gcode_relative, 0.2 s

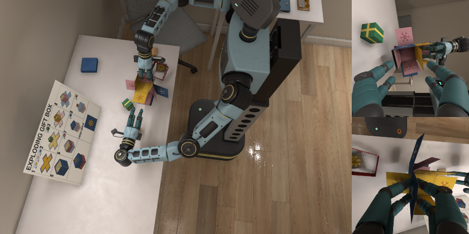R 468 65 987, 0 26 -97, -2 97 26, 0, tips 18 0 128, 19 13 129, -19 8 130, -19 -4 130. L 486 253 939, -9 -99 -9, -11 -8 99, 64, tips 19 40 131, 19 -40 131, -19 -40 131, -19 40 131. Base. Camera 270 706 2118, 2 -37 -93, -99 -12 2

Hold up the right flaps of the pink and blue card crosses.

T2 G91 G1 X1.2 Y-10.1 Z-3.7 A-0.8 B2.8 C0.6 S64.5
